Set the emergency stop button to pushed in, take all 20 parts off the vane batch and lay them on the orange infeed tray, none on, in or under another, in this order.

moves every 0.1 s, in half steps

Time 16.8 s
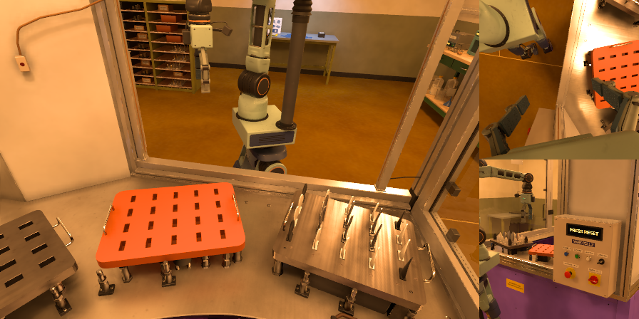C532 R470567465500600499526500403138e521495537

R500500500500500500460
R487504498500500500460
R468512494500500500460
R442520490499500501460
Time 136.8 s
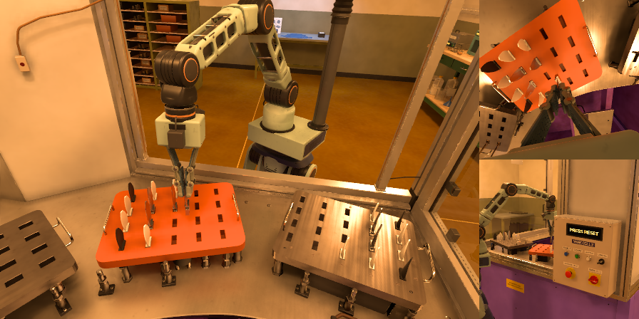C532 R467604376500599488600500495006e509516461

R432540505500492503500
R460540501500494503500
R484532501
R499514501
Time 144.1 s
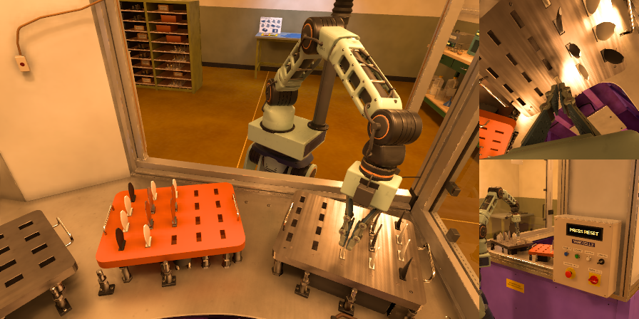C532 R567620355493599491579500438005e554524443

R499454501
R490428501500498500500
R477416502500496500500
R445436504500492500500
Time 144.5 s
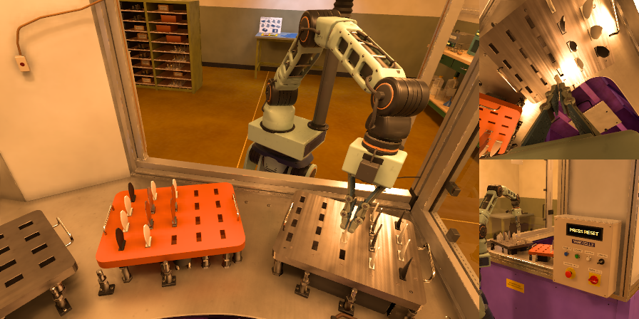C532 R563605355493599490580500440005e552520447

R413466506500486500500
R395490506501484499500
R393498508501484499500
R393500508500484500500
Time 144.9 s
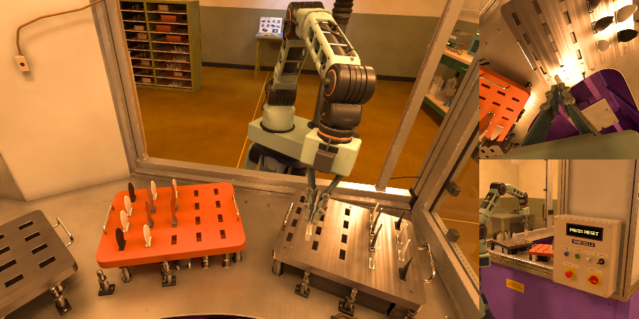C532 R543602356495599490586499449005e542516450

R393500508500482503500
R393502508500482503500
R393502508501484501500
R393500508500484500500
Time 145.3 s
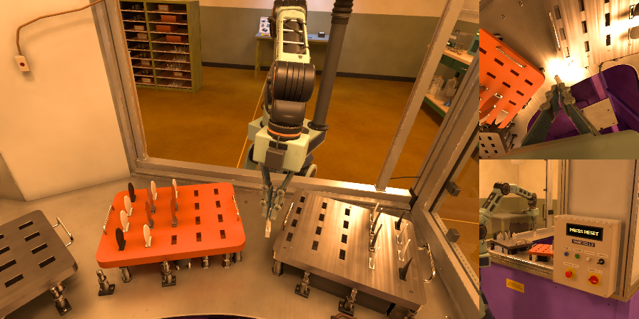C532 R520603358495599489592500461005e532516452

R391500507500484500500
R393500508500484500500
R393500508500484500500
R395500506500484500500
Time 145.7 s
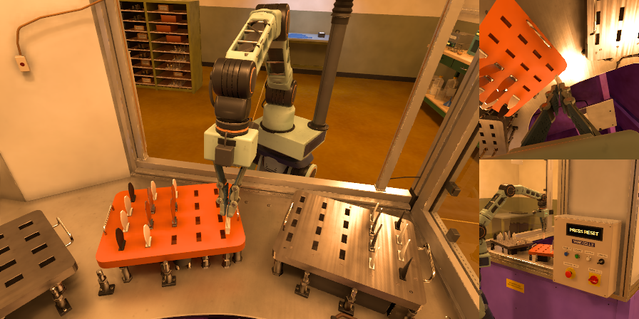C532 R493602360497599489597500474005e521518452

R393502508500482503500
R396506508500482503500
R398512506500484500500
R408528505500486500500
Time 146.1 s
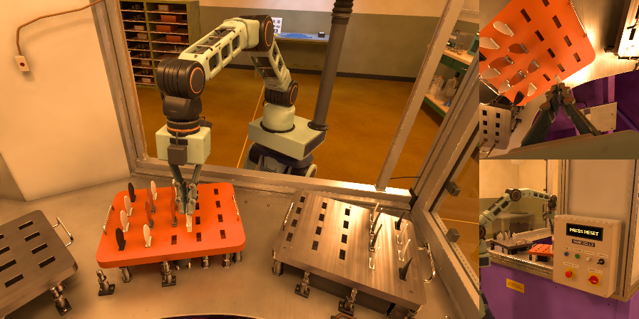C532 R470605362499599489599500487005e509525450

R426542505499490501500
R459542502499494501500
R484530501
R497516500
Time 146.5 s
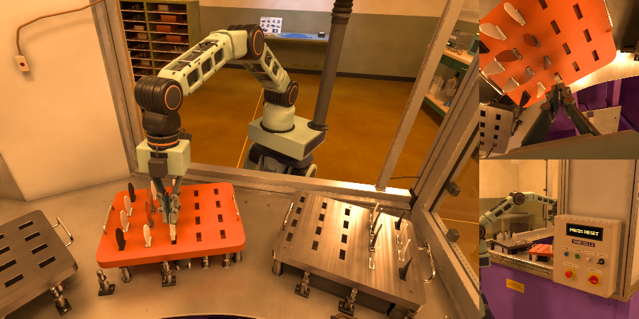C532 R462613362499599488600500491005e503531448

hold
hold
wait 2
R501502501
R501506501
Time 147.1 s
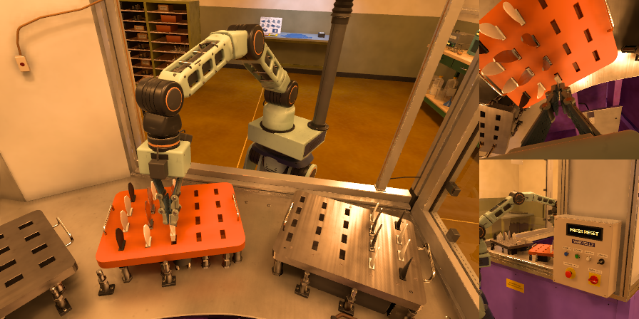C532 R462613362499599488600500491005e503531448

R501508501
R500510500
R500510500
R500512500
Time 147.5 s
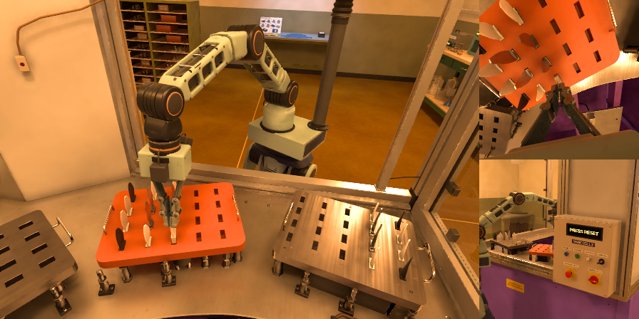C532 R462615363499599488600500491005e503531448

R500510500
R500512500
R500510500
R500510500
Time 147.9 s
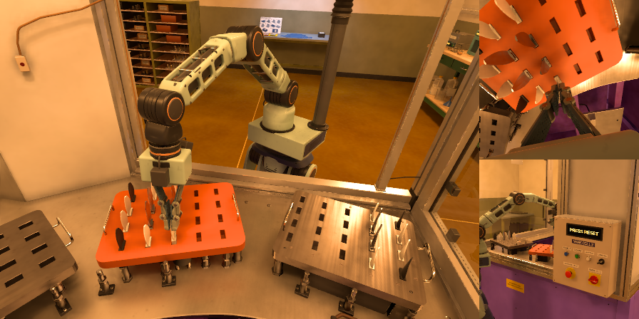C532 R462618362499599488600500491005e502531448

R500510500
R500510500
R500506500
R500504500500500500524
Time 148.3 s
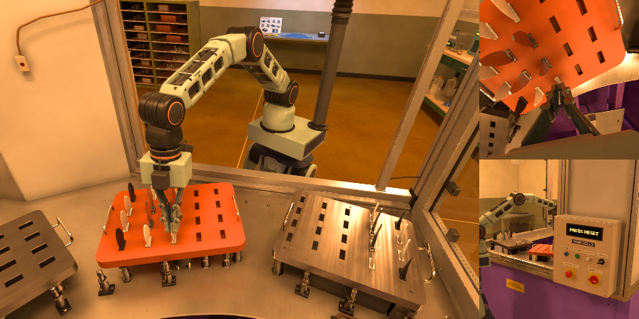C532 R462620362499599488600500491005e502532448

hold
hold
hold
hold
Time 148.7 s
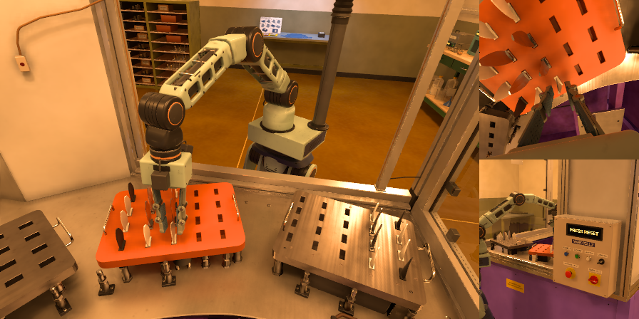C532 R462620362499599488600500491030e502532448

hold
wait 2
R500480500
R501454501
R510428502500502500500
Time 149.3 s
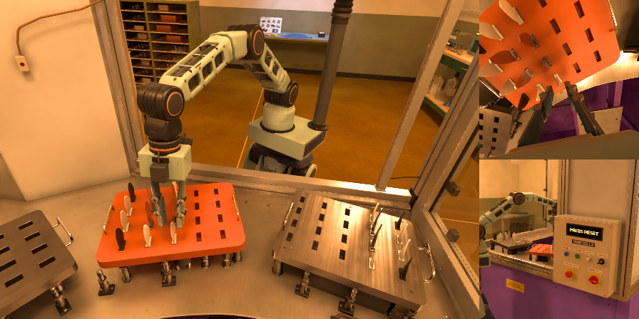C532 R462613363499599488600500491030e503531448

R524418505
R555436510500506500500
R584464515500510500500
R600486518500512500500
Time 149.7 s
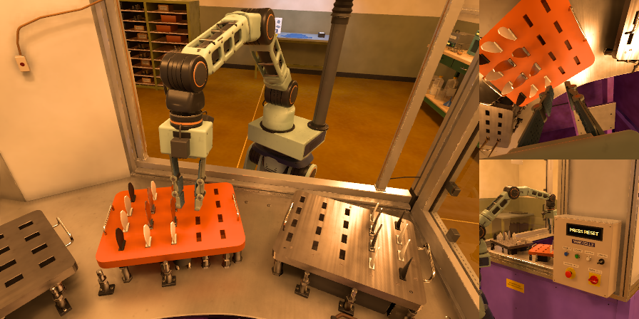C532 R476602365498599487599500485030e510521453

R603498518501514499500
R603502518501514499500
R603500518501512499500
R607500519501512499500
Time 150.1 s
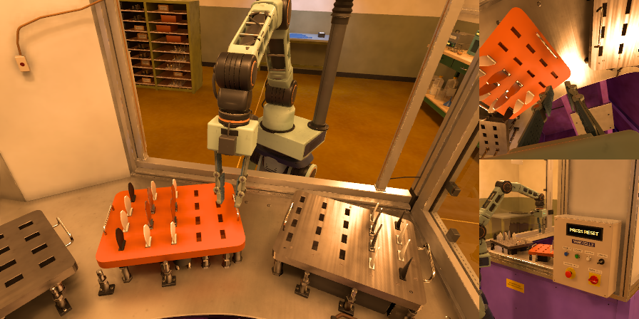C532 R497602368497599488597500476030e522512459

R604500519500512500500
R603500518500512500500
R603500518501512499500
R604500516501512499500
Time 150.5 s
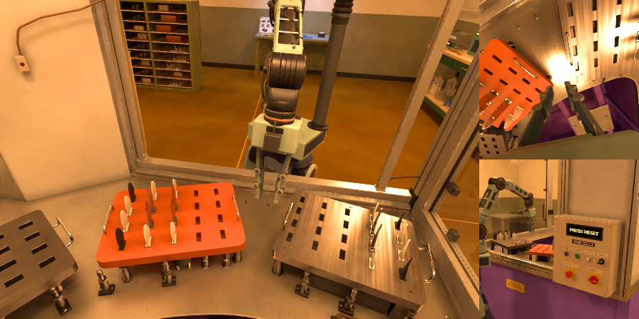C532 R522602373496599489594500466030e532507465

R605500518500512500500
R605500521500514500500
R604500519501514499500
R604500516501512499500
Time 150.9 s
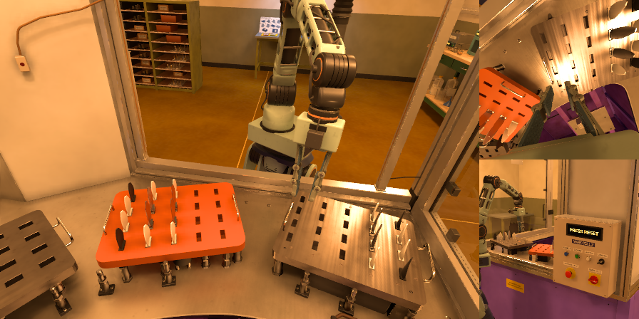C532 R543602377494599489591500458030e540505468

R605502518500512500500
R604500519500512500500
R603500518500512497500
R601500516500512497500
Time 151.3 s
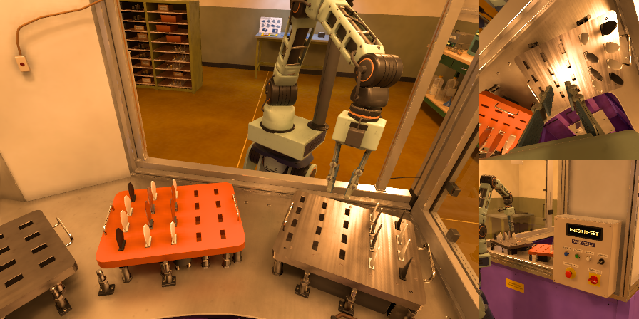C532 R569602381494599490585500448030e548504468

R604500516500512500500
R605504518500512500500
R600512518500512500500
R584530515500510500500
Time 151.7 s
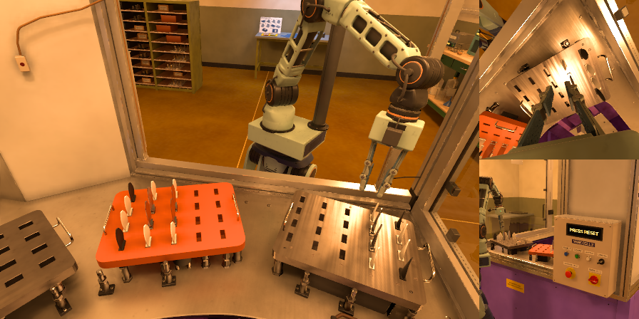C532 R591604385492599490580500440030e556507466

R563548510500508500500
R537546505
R515534502
R501518501
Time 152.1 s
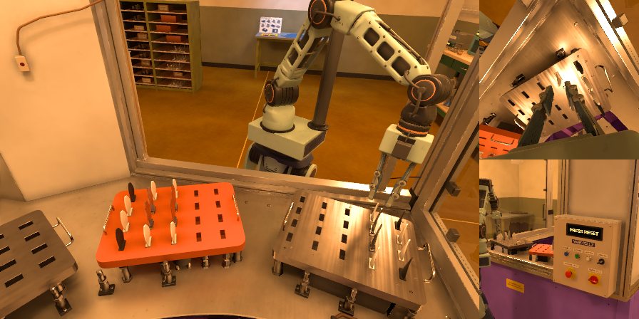C532 R598612386492599491579501438030e561510463

hold
hold
hold
R501518501
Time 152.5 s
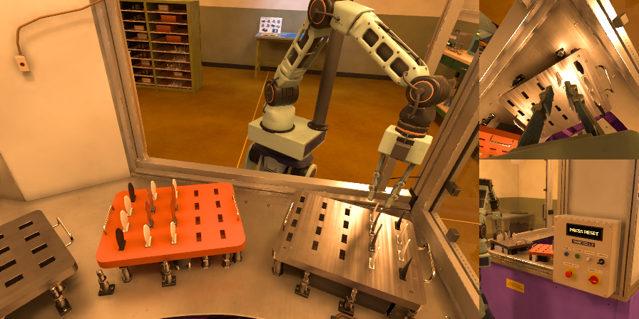C532 R598613386492599491579500438030e561510462

R503536503
R503538500
R500528500
hold
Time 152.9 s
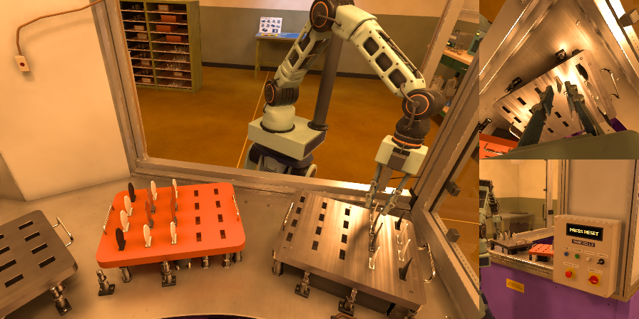C532 R598620386492599491579501438030e562512460

R500504500
R500500500499500499500
R500500500499500499470
hold
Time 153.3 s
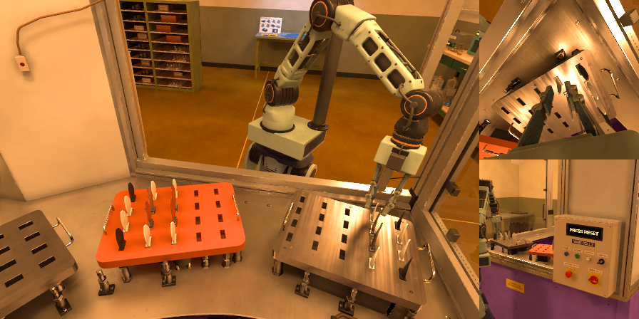C532 R598620386493599490579500438027e562511460

hold
hold
hold
hold
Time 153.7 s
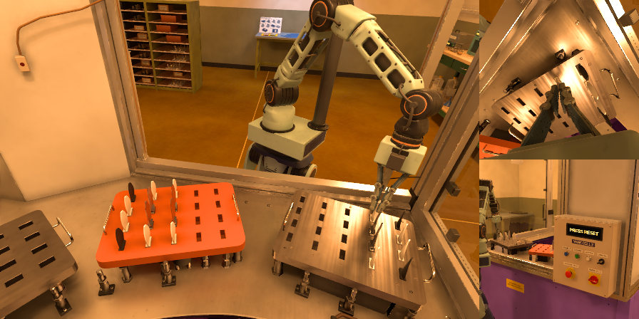C532 R598620386493599490579500438005e562511460

hold
hold
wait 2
R500478500
R497452500
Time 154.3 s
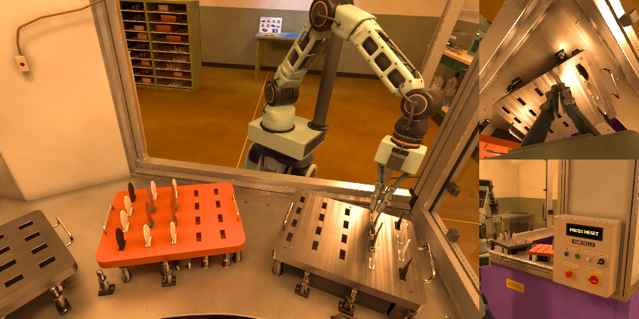C532 R598619386493599490579500438005e562511461

R489426502
R474416504500496500500
R444438510503492500500
R413468514503490500500
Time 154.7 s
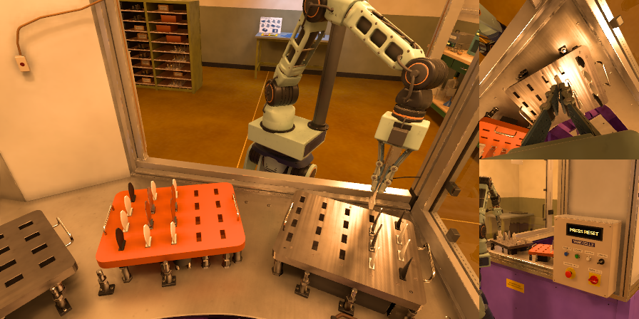C532 R594604387493599490580499440005e557506468

R396490516500488500500
R394498520500486500500
R396500519501486501500
R394500518501486501500
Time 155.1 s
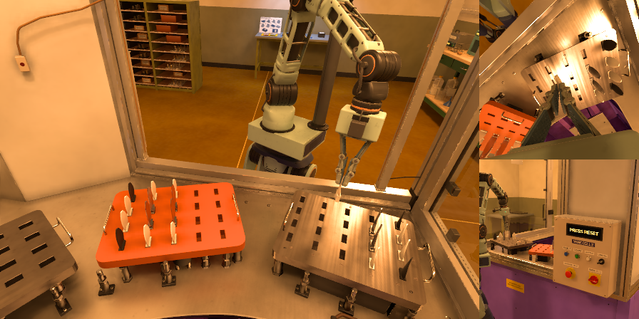C532 R568602391495599489586499449005e547500477

R393502519501486501500
R393500519501488501500
R396500519501488501500
R394502518500486500500
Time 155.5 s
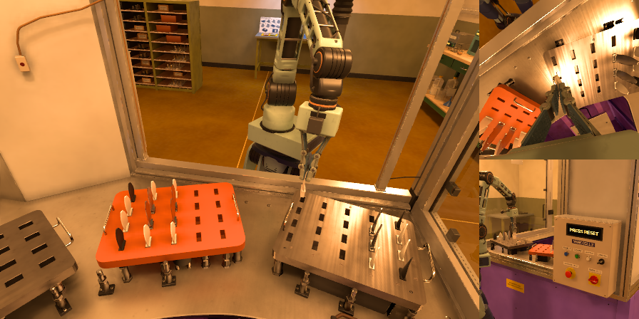C532 R545602395495599489591500459005e542498484

R394500518500486500500
R393500519501486501500
R394500518501486501500
R396502516501486501500
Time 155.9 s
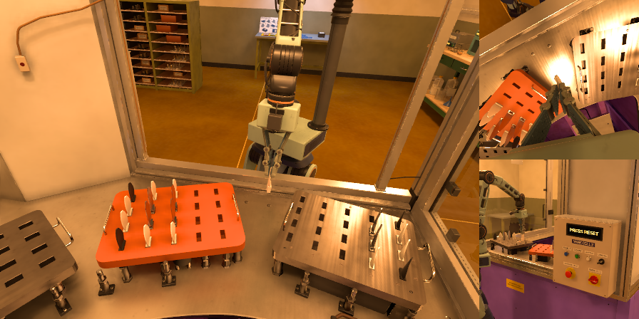C532 R521602399497599489595500469005e537497487

R394502518500488500500
R396500519499486501500
R394500518499486501500
R394500518500486503500
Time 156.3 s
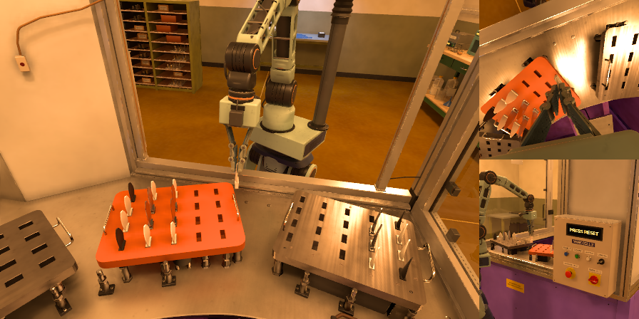C532 R498603403498599488598499479005e532498486

R394506518501486501500
R399512516500488500500
R409526515499490501500
R426540513500490503500
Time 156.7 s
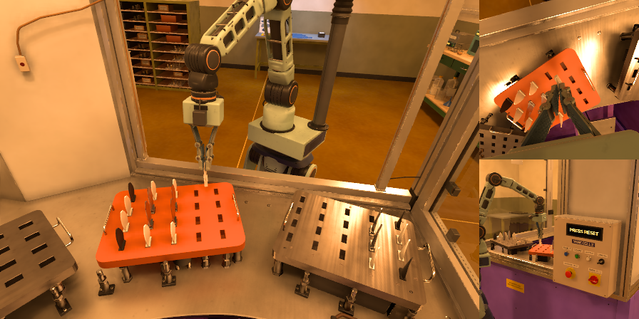C532 R475606407499599488599499488005e523501481

R459540508
R483532502
R497518500
hold
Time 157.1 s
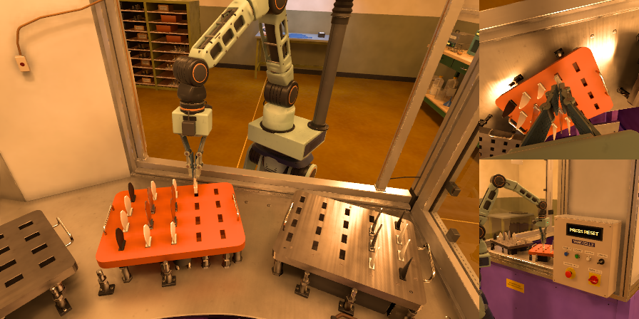C532 R469613408498599488600500491005e519503478

hold
hold
R501500501
R501504501
R501508501
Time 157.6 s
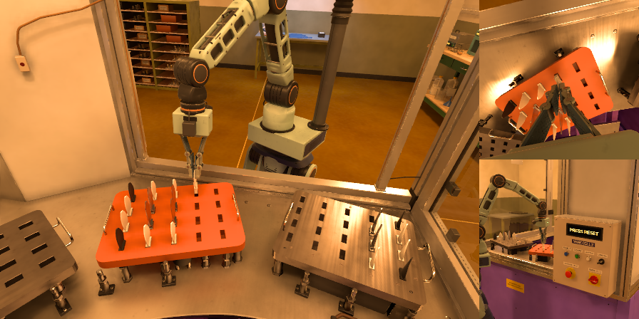C532 R469613408498599488600501491005e519503478

R501510499
R501510499e502504490
R500510500
R499510501
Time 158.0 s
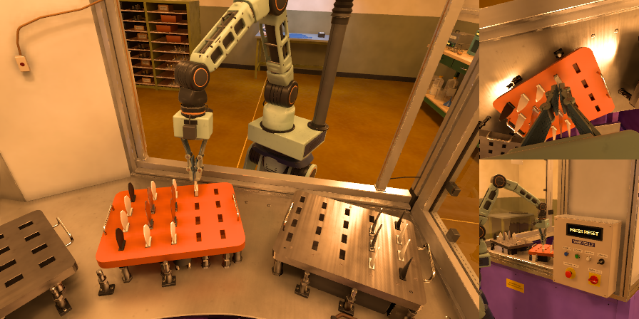C532 R470616408498599488600500491005e519504477

R499512501
R500512500
R501510499
R500510500
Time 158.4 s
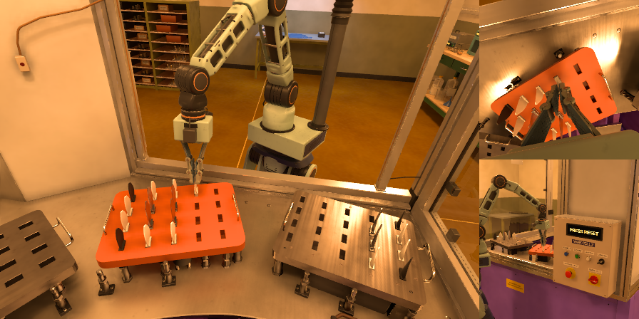C532 R469618408498599488600500491005e519504476

R500510500
R500508500499500499500
R500506500499500499524
hold
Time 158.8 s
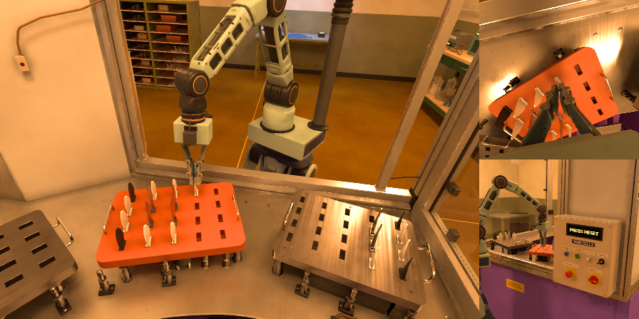C532 R469620408499599488600500491009e518505475

hold
hold
hold
hold
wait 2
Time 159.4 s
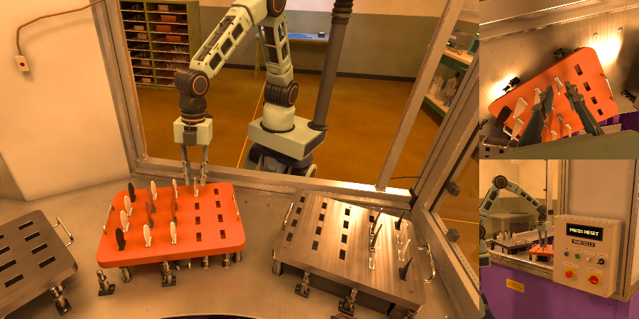C532 R469620408499599488600500491030e518505475

R503478500
R509454498
R531440493500504500500
R559442484501508499500
